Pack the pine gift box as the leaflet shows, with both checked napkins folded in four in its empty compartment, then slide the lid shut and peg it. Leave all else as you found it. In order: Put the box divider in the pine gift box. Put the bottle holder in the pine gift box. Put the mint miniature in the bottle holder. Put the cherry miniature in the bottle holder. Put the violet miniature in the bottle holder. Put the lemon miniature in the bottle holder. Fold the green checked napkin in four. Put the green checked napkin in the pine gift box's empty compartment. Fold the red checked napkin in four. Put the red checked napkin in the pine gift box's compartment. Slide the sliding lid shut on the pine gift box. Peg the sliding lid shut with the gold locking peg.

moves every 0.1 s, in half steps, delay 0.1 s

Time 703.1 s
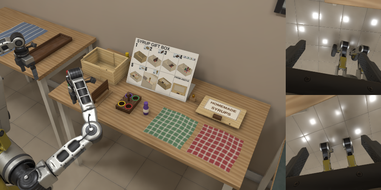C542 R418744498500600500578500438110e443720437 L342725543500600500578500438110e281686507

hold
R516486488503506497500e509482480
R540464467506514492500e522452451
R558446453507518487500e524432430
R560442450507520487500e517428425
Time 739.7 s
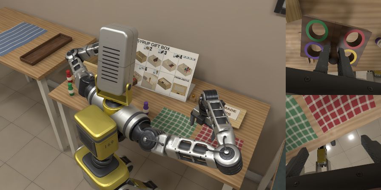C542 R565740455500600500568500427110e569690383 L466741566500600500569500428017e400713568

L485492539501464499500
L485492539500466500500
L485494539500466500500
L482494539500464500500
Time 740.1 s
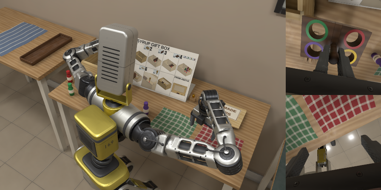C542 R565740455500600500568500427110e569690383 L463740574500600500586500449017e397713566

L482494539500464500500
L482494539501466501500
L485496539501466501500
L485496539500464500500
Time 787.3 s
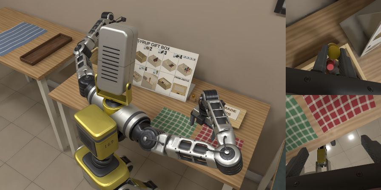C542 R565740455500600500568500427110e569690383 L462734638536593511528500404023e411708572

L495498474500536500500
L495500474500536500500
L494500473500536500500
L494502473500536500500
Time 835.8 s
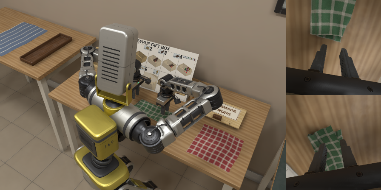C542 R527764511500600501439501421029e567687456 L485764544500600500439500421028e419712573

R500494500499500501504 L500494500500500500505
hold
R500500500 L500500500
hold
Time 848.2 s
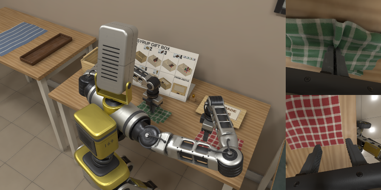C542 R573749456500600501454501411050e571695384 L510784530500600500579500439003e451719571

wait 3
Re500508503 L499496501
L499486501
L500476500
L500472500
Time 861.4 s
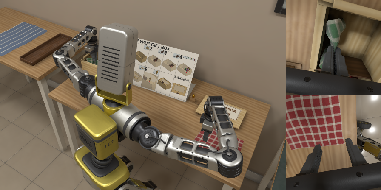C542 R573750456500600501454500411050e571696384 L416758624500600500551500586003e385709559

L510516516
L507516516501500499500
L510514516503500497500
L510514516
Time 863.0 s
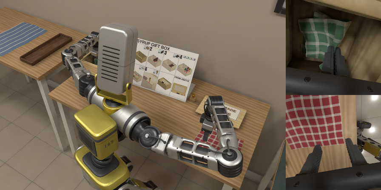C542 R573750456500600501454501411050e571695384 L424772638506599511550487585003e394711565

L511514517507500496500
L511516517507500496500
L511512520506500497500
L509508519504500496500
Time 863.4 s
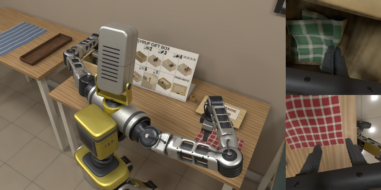C542 R573750456500600500454500411050e571695384 L426775642509598516550481585003e396712566

L508504511
hold
hold
hold
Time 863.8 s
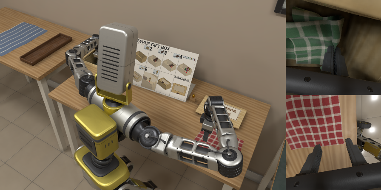C542 R573750456500600501454501411050e571695384 L428777644511598518550479584003e398713567

L500500500500500500515
L500500500500500500504
hold
L500500500500500500491
hold
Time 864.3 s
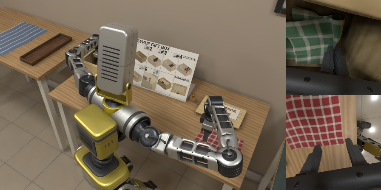C542 R573750456500600501454501411050e571695384 L428777644511598518550479584003e398713567

hold
L500500500500500500505
hold
L500496500
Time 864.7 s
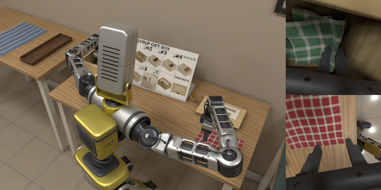C542 R573750456500600501454500411050e571695384 L428777644511598518550479584012e398713567

L501492501
L501488501
L501488501
L501486501
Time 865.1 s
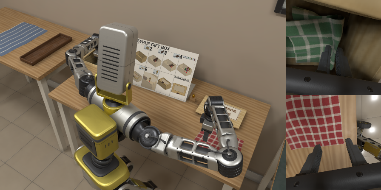C542 R573750456500600500454500411050e571695384 L428775645511598518550479584012e398713567

L501486501
L501486501
L501486501
L500486500
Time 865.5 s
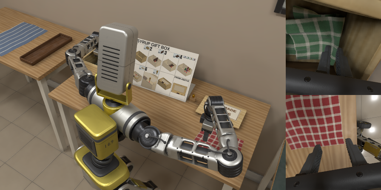C542 R573750456500600500454500411050e571695384 L428772645511598518550479584012e399712567

L500486500
L499480501
L497472497
L494466494
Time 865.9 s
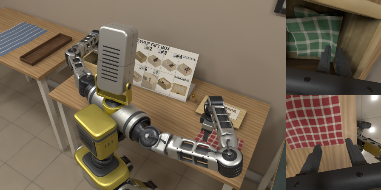C542 R573750456500600500454500411050e571695384 L428768645511598518550479584012e399711567

L494462494
L496460496
L497460494
L497470494
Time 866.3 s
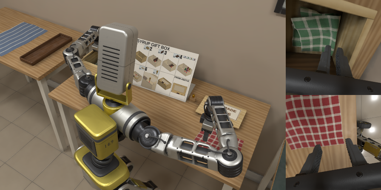C542 R573750456500600500454500411050e571695384 L427760644511598518550479584012e397709566

L499486499
L500496500
hold
hold
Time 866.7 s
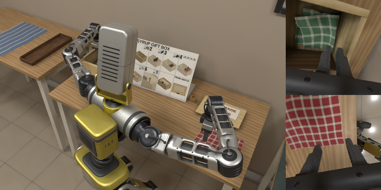C542 R573750456500600500454500411050e571695384 L427756643511598518550479584012e396709566

R504500510 L495462486497500503500
R507500519500498500500 L491426467493500504500
R509502521500496500500 L491416453491502505500
R509502521500496500500 L496428446491508505505
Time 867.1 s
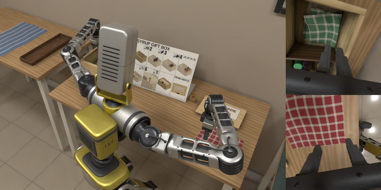C542 R574750459500600500455500411050e572694386 L426746639509598515550482585012e395707565

R509502521500496500500 L503452442493518507500
R508500520500496500503 L511472439493528507500
R509500521 L520484434494534506500
R509502521500498500495 L530486427494536506500
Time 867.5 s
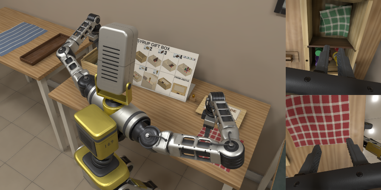C542 R576750463500600500457500410053e574693391 L427736626506599509563489576017e390706562

R509502519500496500500 L536488419494536506500
R508500520 L543488415494536506504
R508500520500498500500 L547490413494536506500
R509500519500496500500 L550492419494536506500
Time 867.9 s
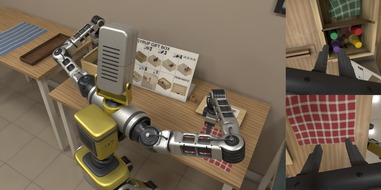C542 R578750468500600500459500409048e575691395 L435733608504600505582494557021e386706559

R512500519 L553494425493536504500
R511500520501496499500 L554496429493536504500
R509502521501496499503 L552500436496536504500
R509502521 L552502445497536503503
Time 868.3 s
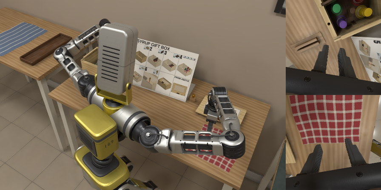C542 R580750472500600500462500408048e576691400 L446732592501600501594499533021e387706560

R508502520500498500496 L553504449497536500500
R508502520500496500495 L555504447497536500500e527492513
R509500521500496500500e502490523 L553504449500534500500
R511500520500496500500 L552504453500534500505
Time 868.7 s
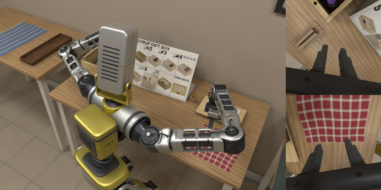C542 R582751477500600500464500407046e577690404 L458733581500600500600500507024e393705564

R511500520 L549508453499536499500
R511500520500498500500 L549510453499536499500
R511500520500496500500 L551510452500536500500
R509502521500496500503 L551510452500536500504
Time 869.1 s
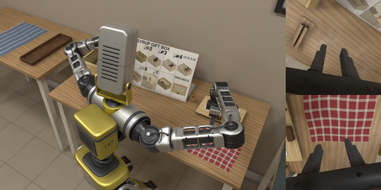C542 R584751481500600500466500406046e578689409 L469734571500600500598500480029e400704568

R508502520 L551508452500534500500
R508500520501498499497 L552508453499534499503
R509502519501496499500 L552510453497536500500
R509502519500496500500 L552512453499536501500
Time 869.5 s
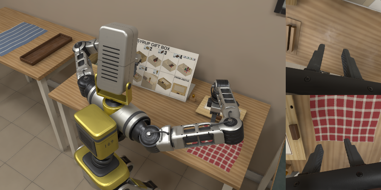C542 R586751486500600500468500405044e578689414 L480736560500600500589500454036e411704572

R508502520500496500500 L553512454500536500500e562494510
R508502520 L553510454500536500504
R509502521500496500500 L556510455500534500500
R509502521500496500503 L558512456499534499500
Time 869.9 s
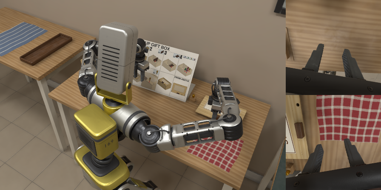C542 R588751490500600500470500404044e579689418 L492739550499600500573501432040e425703574

R509500521 L558512456499536499500
R508498520500498500495 L556512457500536500500
R508500520500496500500 L560512459501536499500
R509502521 L563514459500534497500e571498485
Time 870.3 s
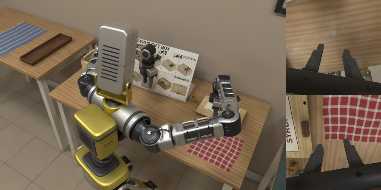C542 R590751494500600500473500404042e579689423 L505741541499600500552501415040e441704573

R511502520500498500500 L566514462499534499500
R512502519500496500500 L567514463500536500500
R509502519 L567518463500536500500
R509500519501496499500 L569518462500536500500
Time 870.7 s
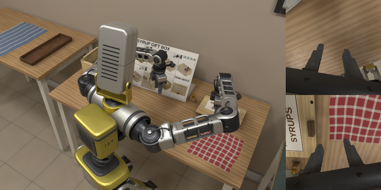C542 R592752499500600500475500403042e578689428 L519745532499600500528500404040e457704569

R511500520 L571516465500534497500
R512500521500496500503 L571516468500534497500
R509500521 L570520469500536500500
R508500520500498500495 L567520469500534500500
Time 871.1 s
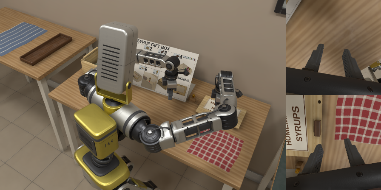C542 R595752503500600500478500402045e578690433 L535748525500600500501500400040e472705562

R509502519500496500500 L560516470501530499500
R508502517 L550514477500524497500
R505500511 L530508488499514499500
L510502496
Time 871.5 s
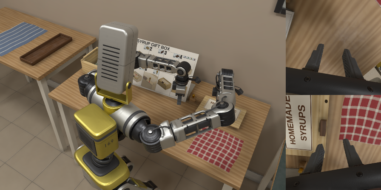C542 R596752507500600500480500402040e577691438 L547752519500600500481500402040e483707553

hold
hold
R500500500
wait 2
B500500498
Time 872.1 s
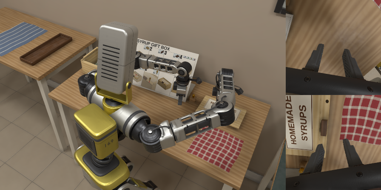C542 R596752507500600500480500402040e577691438 L547752519500600500480500402040e484707552

B500500493
B500500490
hold
B500500498
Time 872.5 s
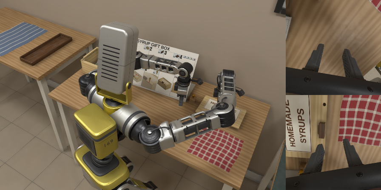C542 R598752505500600500478500403040e576691436 L549752517500600500478500402040e486707551

B500500498
B500500496
B500500495
B500500493
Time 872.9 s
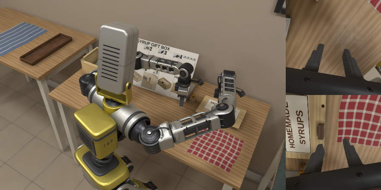C542 R598752503500600500477500403040e576691435 L549752516500600500477500403040e487707551

B500500492
B500500490
B500500489
B500500488
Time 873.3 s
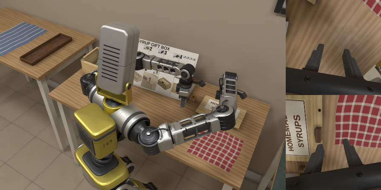C542 R599752500500600500474500403040e576691432 L551752514500600500475500403040e489707551

B500500487
B500500486
B500500485
B500500484
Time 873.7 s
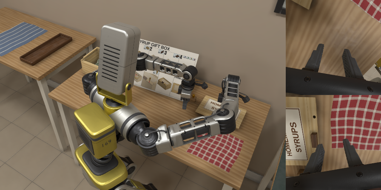C542 R601752494500600500470500404040e575691428 L553752510500600500471500404040e493707549

B500500484
B500500484
B500500483
B500500482
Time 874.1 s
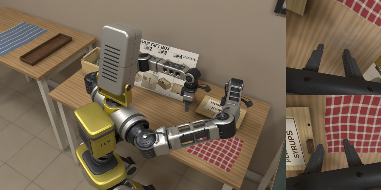C542 R603752487500600500466500406040e574691422 L556752505500600500466500406040e498707548

B500500482
B500500482
B500500483
B500500483
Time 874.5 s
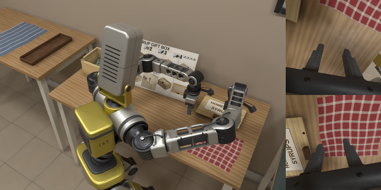C542 R605752479500600500461500408040e572691416 L559752500500600500461500408040e503707545

B500500483
B500500484
B500500485
B500500486
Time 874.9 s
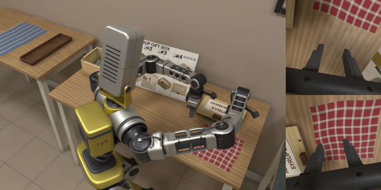C542 R606752472500600500456500410040e570691410 L561752495500600500456500410040e508707543

B500500486
B500500487
B500500488
B500500490
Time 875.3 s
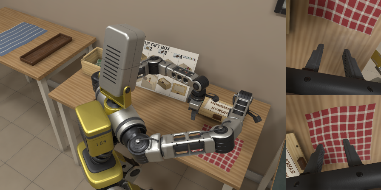C542 R607752466500600500452500412040e568691406 L563752491500600500453500412040e512707541

B500500491
B500500493
B500500494
B500500495
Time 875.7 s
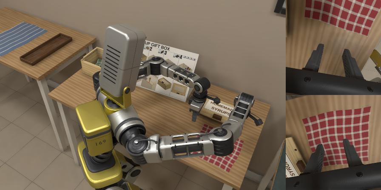C542 R607752462500600500450500413040e567691403 L564752488500600500451500413040e514707539

B500500496
hold
hold
hold
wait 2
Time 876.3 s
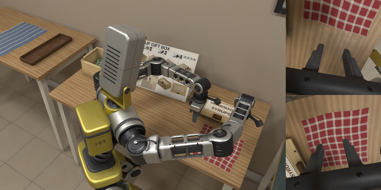C542 R607752461500600500449500414040e566691401 L564752487500600500450500414040e515707539

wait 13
R506526494 L507524493
R512554489500502500500 L514550486500502500500
R512566486 L519564485500504500500
R510564487500502500500 L517564486
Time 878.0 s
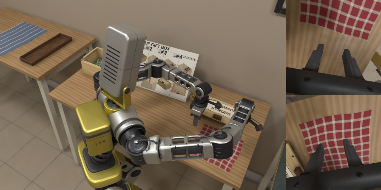C542 R609759459500600500449500414040e567694401 L567759485500600500449500414040e516710537

R510562487500502500500 L517564486500502500500
R513564488500504500500 L517564483500504500500
R513564485 L517564483
R512560486 L515560483501502499500
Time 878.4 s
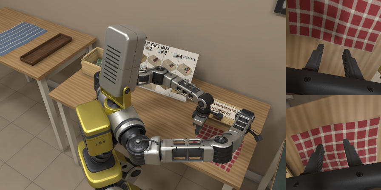C542 R611773456500600500447500415040e568701401 L570773482499600500447499415040e517717532

R507546490 L509546489
R503532497 L503532497
R499524501 L500524500499500499500
R499522501 L500522500
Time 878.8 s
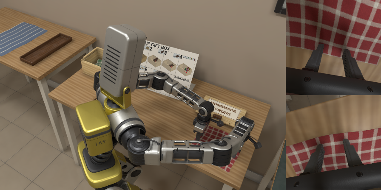C542 R613783455500600500447500415040e568707402 L572782480500600500446500416040e518722527

R500514500 L500514500
hold
hold
R500504500500502500494 L500502500500500500494
hold
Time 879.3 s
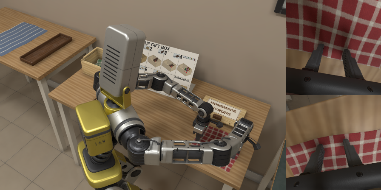C542 R613784455500600500447500415040e568708402 L572784480500600500446500416040e518723527

hold
hold
R500504500500500500495 L500502500500500500495
hold
